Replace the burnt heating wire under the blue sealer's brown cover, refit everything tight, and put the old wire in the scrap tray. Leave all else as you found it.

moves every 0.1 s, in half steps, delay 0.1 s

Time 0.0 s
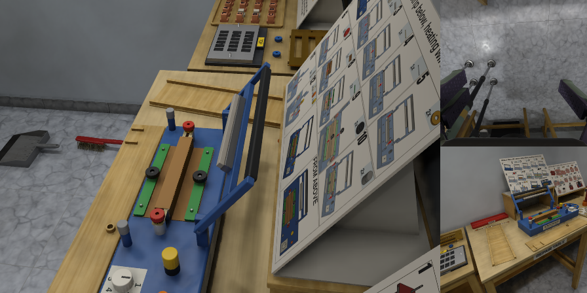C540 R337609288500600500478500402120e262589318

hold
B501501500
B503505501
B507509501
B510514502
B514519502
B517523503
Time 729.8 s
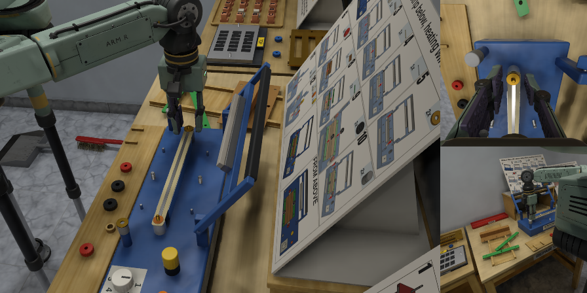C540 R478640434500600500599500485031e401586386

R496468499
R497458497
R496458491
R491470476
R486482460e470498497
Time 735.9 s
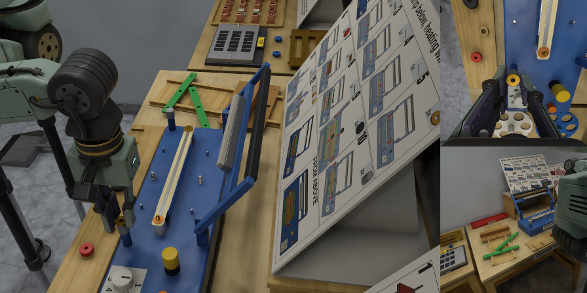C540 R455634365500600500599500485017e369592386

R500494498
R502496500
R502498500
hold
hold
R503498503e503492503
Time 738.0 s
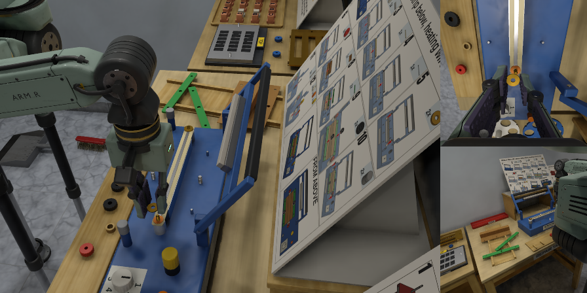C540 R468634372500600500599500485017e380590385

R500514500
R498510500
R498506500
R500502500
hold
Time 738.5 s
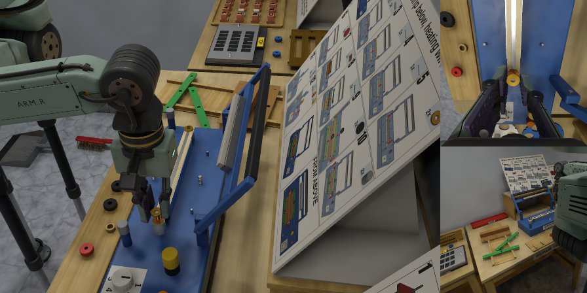C540 R468637372500600500599500485017e380591384

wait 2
R500502500
hold
R500504498
R500504498
hold
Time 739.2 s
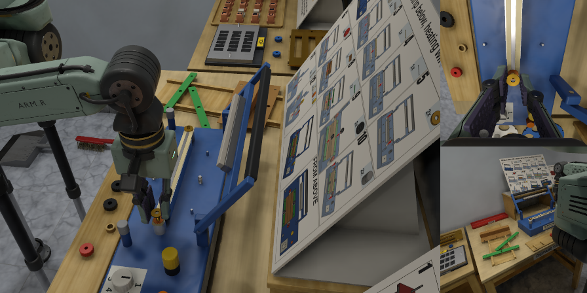C540 R468638372500600500599500485017e380592384

R500502500
hold
hold
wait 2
R500502500
R500504500
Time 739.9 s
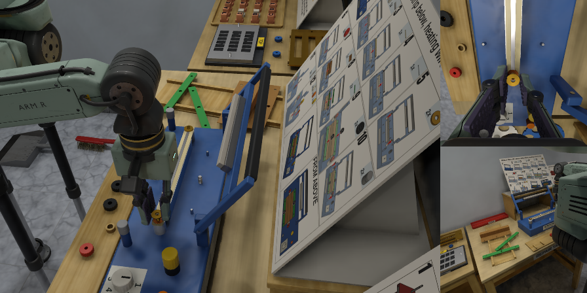C540 R468638372500600500599500485017e380592384

R500504500
R500504500
R500504500
R500504500
R500504500
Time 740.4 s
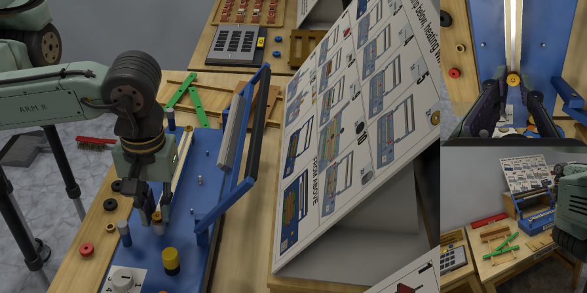C540 R468639372500600500599500485017e380593384

hold
R500502500
hold
hold
hold
R500500500500500500514
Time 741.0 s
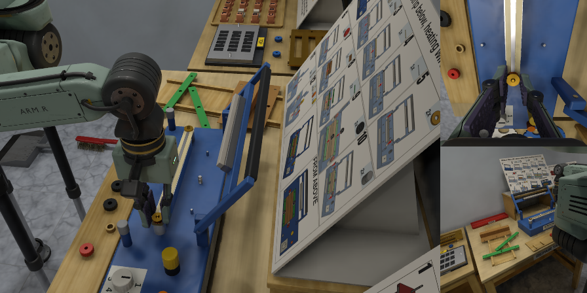C540 R468640372500600500599500485017e380593384

hold
hold
hold
hold
hold
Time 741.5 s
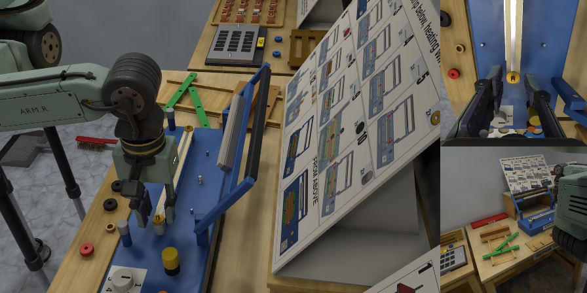C540 R468640372500600500599500485031e380593384

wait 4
R500484500
R498470502e501480504
R494462501
R490462500500500500506
R474472496
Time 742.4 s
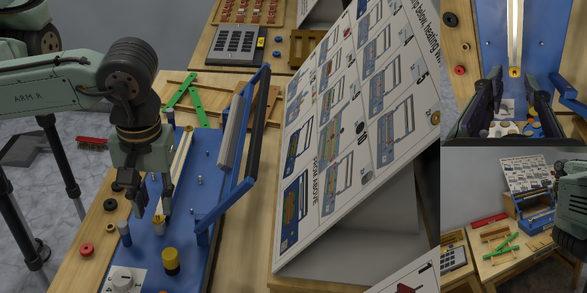C540 R467633372500600500599500485031e380590385

R458484497
R447494497e451496510
R444498496
R440500495
R438500493e446504513
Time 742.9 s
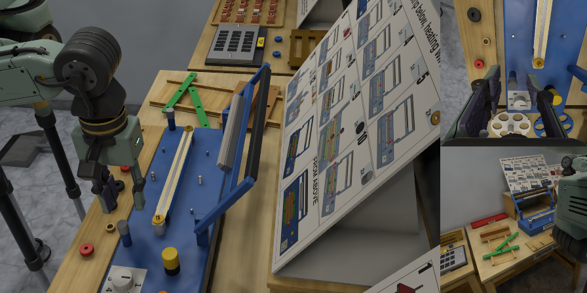C540 R455630371500600500599500485037e369589387

R437502496
R438504503
R442516504e447510517
R449530501e450496522
R463544500e460488522
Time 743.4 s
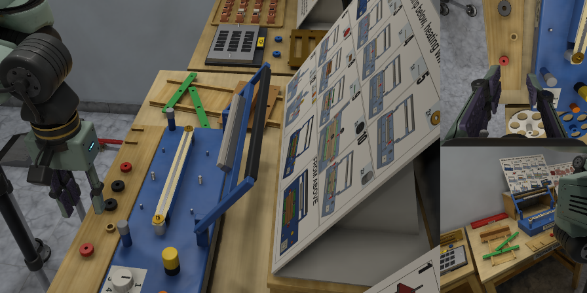C540 R438633371500600500599500485037e354591391

R479552502
R491556502
R498554502e494522499
R500550500
R500546498
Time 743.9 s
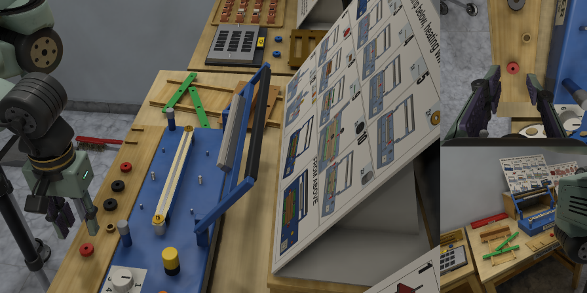C540 R434647371500600500599500485037e347594394

R500540498
R500532500
R498518502
hold
R500500500
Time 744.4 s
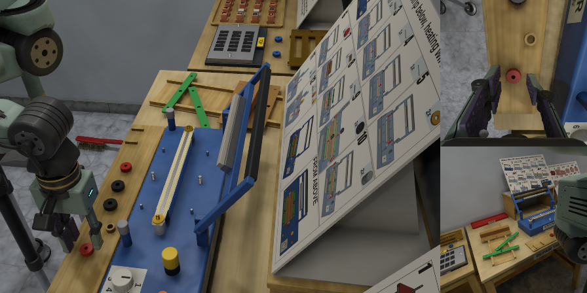C540 R434655371500600500599500485037e346599393

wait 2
R500502498
R500506498
R500510500e500496500
R500510500
R498508498
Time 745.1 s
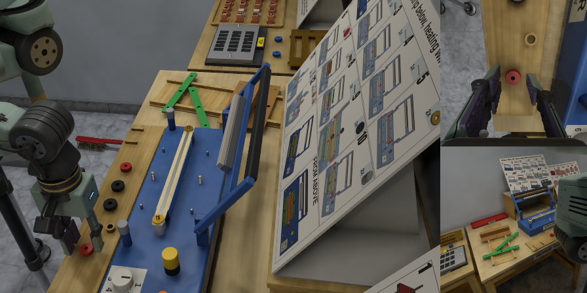C540 R434657370500600500599500485037e346599393

R498510498
R500510498
R500508500
R500506500
R500506500
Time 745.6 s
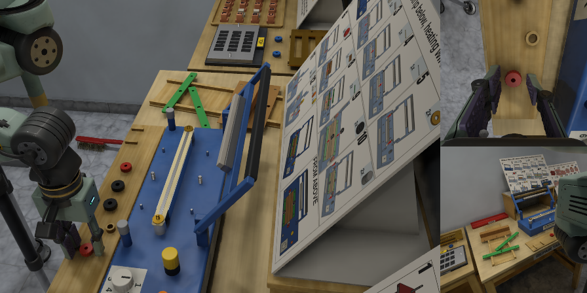C540 R434659370500600500599500485037e346600393

hold
hold
hold
R500500500500500500482
hold
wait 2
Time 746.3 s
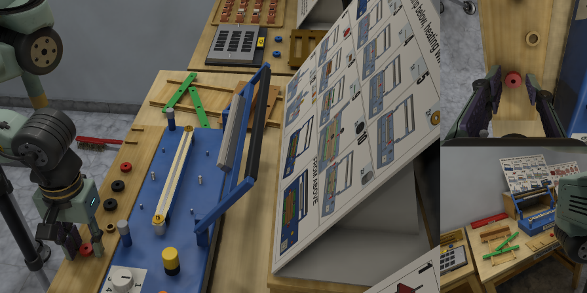C540 R434660370500600500599500485032e346600393

hold
hold
hold
R500500500500500500496
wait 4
R500488500
R500476500
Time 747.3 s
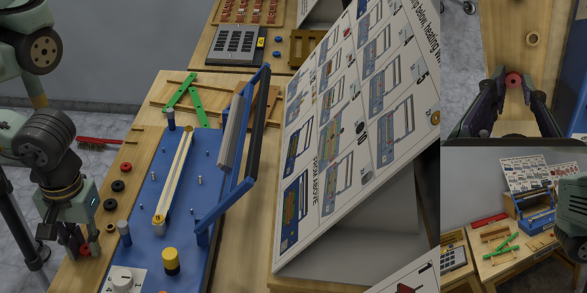C540 R434660370500600500599500485023e346601393

R498468500
R498466500
R500462498
R502460498e505474503
R502456498
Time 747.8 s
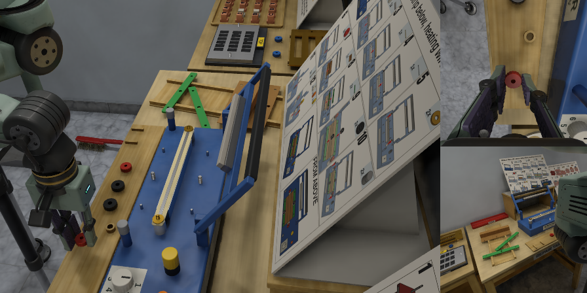C540 R434651370500600500599500485023e346597393

R500452498
R500452498
R504448499e510472502
R512448503
R520450504
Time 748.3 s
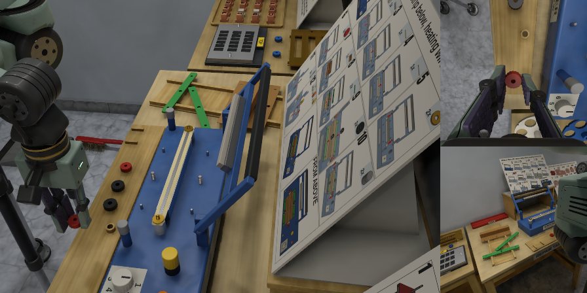C540 R434638370500600500599500485023e348590394

R532462503
R545472502e543476489
R551482501
R553492501498500500500
R553500501
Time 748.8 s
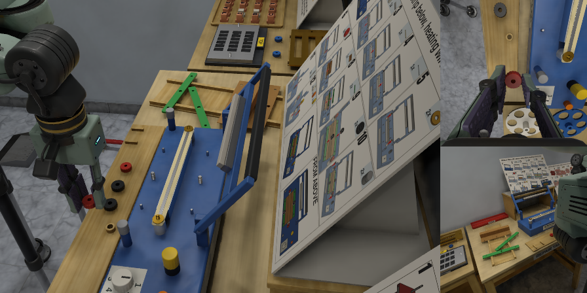C540 R444628370500600501599500485023e358584392

R551502503e546494488
R548502504
R548502504
R549502503
R547500502e544494495
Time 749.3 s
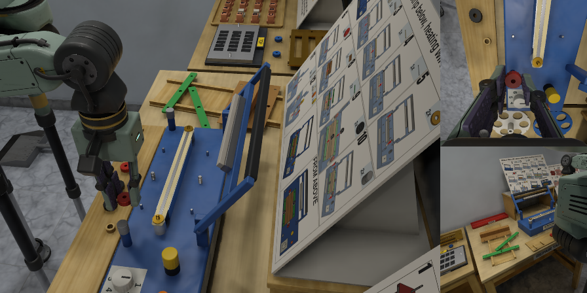C540 R458628371500600500599500485023e371584388

R538498502
R532498503
R522506501
R512514501
R504512501
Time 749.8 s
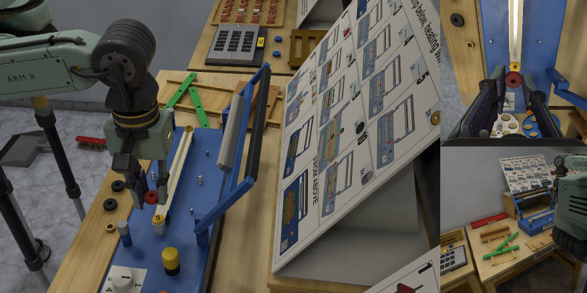C540 R468629372500600500599500485023e380583387

hold
hold
hold
R500504500
R500508498
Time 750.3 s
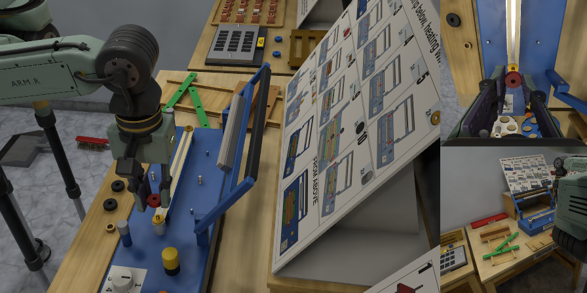C540 R468630372500600500599500485023e380584386

R498514498
R498516500
R500516500e498502500
R500516500
R498512500
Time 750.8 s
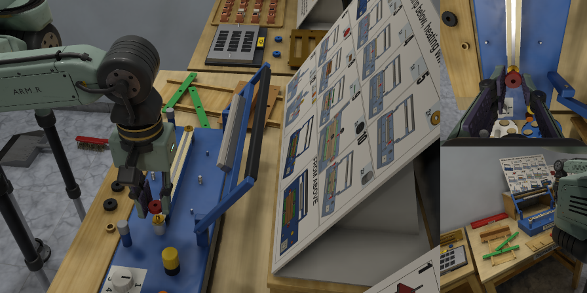C540 R468634371500600500599500485023e380586386

R498508500
R500506502
hold
R500502500
hold
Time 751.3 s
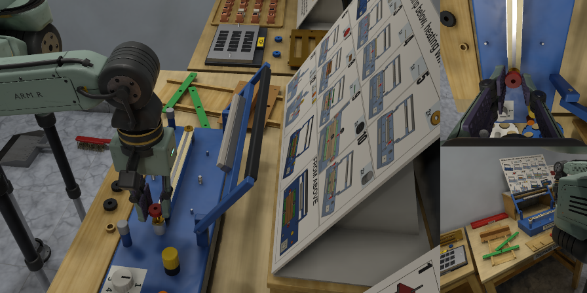C540 R468636372500600500599500485023e379587386

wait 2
R502502500
R502502498
R502502498
R500502498
hold
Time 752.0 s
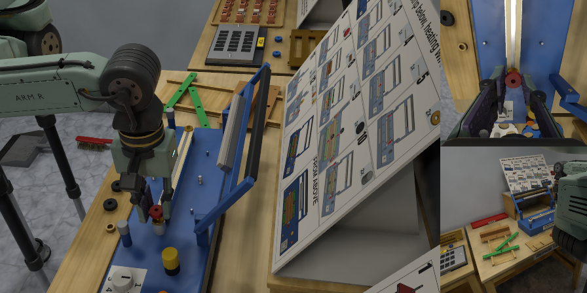C540 R468637371500600500599500485023e380587386

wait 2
R500500502
R500502502
R502502502
hold
R500502500
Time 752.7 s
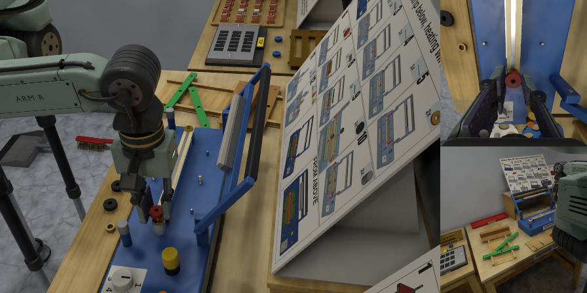C540 R468637372500600500599500485023e380587386

R500504502
hold
R500502502
hold
R500502502
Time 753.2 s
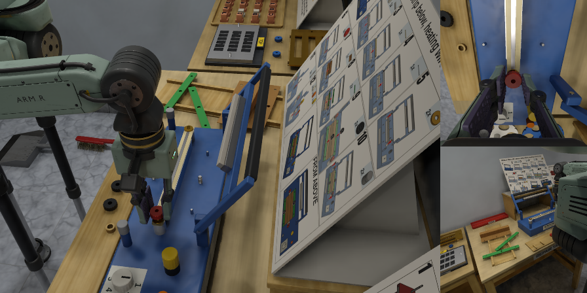C540 R468638372500600499599500485023e379587385

R500502502
R500502500
R500502500
R500502500
hold
R500504500
hold
R500500500
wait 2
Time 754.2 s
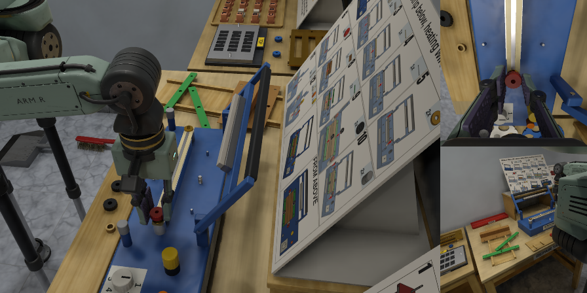C540 R468638372500600500599500485023e380588385

hold
hold
hold
R500500500500500500490
hold
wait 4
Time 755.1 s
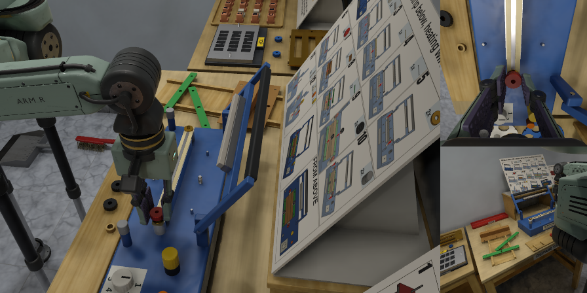C540 R468638372500600499599500485022e379588385

hold
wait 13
R500500500502506500500
R500500500502518500500
R500500500500528500500
R500500500500532502500
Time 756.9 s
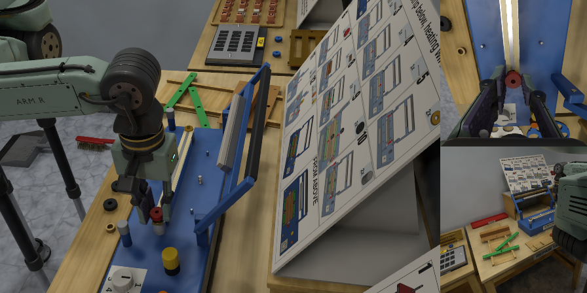C540 R468638372500600500597500476022e379588385

R500500500500532502500
R500500500500530500500
R500500500500530500500
R500500500500530500500
R500500500500528500500
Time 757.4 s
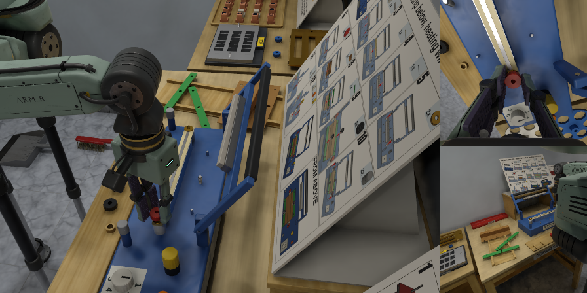C540 R468638372500600500586500449022e380587386

R500500500500530500500
R500500500500530500500
R500500500500532500500
R502500500500530500500
R502500500500530500500
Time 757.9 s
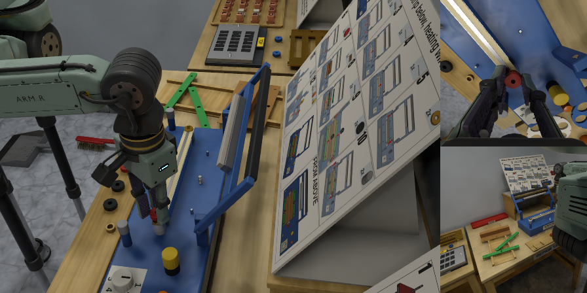C540 R468638372500600500568500426022e380586386

R502500500500530500500
R500500500500530500500
R500500500500530500500
R500500500500530500500
R500500500500524500500
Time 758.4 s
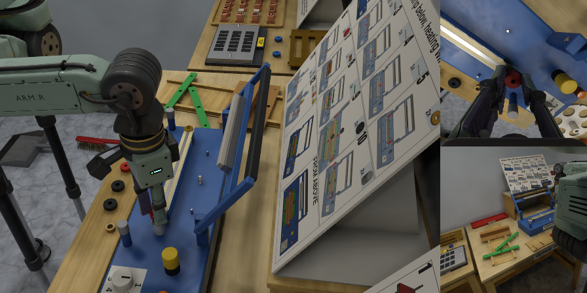C540 R468638372499600500544500410022e380585386

hold
hold
R500500500500500500514
R500500500500500500513
hold
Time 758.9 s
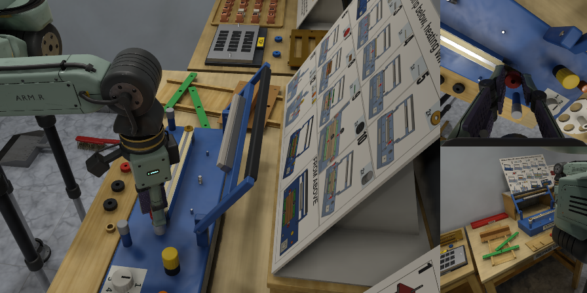C540 R468638372499600500537500407026e380585386

hold
hold
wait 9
R500500500500486500500
R500500500500462500500
R500500500500444500500
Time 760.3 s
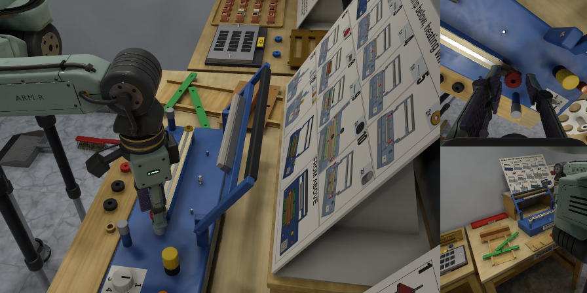C540 R468638372499600500541500409036e380585386

R500500500500438500500
R500500502500440500500
R502500502500440500500
R500502500500440500500
R500500500500438500500
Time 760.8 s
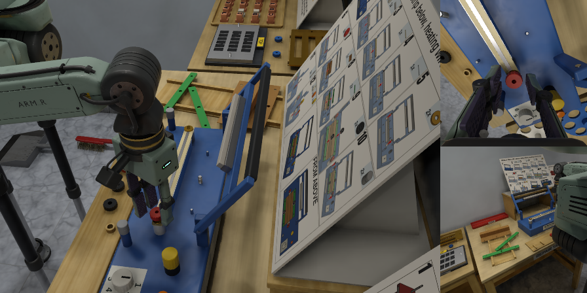C540 R468638372500600500583500444036e380591384

R500500500500440502500
R500500500500440500500
R500500500500440500500
R498500498500438500500
R500500500500440500500
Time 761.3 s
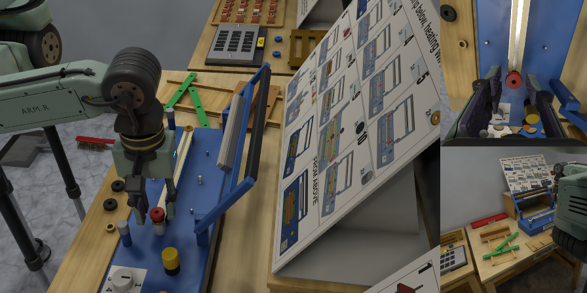C540 R468638372499600500600501499036e381596383

R500500500500440500500
R500500500500440500500
R500500500500438500500
R502502500500440500500
R502500500500440500500
